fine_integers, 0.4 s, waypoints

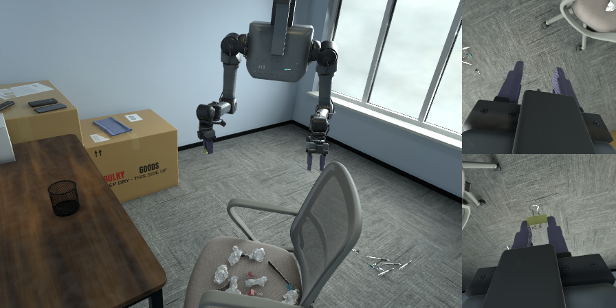R 361 -275 775, -8 9 -99, -75 -66 0, 28. L 386 261 772, 34 8 -94, 22 -98 0, 49. Base. Camera 1770 70 1514, -87 -14 -46, -19 98 6
36137,-27534,77456,-28169,12686,1711,2823,38576,26140,77167,-30356,-3401,-5422,4945,0,0,0

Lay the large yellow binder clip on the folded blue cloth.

36063,-27518,77409,-28164,12686,1719,0,38507,26199,77198,-30328,-3412,-5446,4946,-9028,-9612,0
